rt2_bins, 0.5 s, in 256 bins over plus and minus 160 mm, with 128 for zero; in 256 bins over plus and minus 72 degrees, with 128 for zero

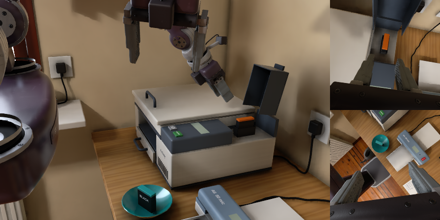R 335 -84 462, 11 39 -92, 87 -48 -10, 94. L 621 210 275, 59 0 -81, 0 -100 0, 44. Camera 169 -567 567, 30 88 -36, 95 -33 0

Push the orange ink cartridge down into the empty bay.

0 129 128 128 128 128 128 0 113 128 139 128 129 128 135
